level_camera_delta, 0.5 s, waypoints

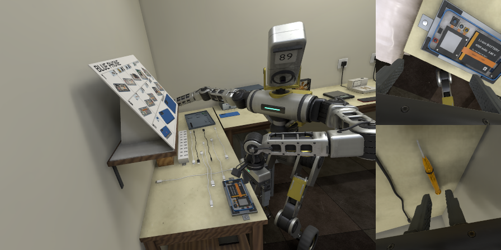R -262 574 1468, -34 79 52, -92 -17 -34, 24. L 165 544 522, 0 100 0, -28 0 96, 110. Base. Camera 612, -7 41 91, 99 17 0

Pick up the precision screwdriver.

R496520504500501500499 B500500500
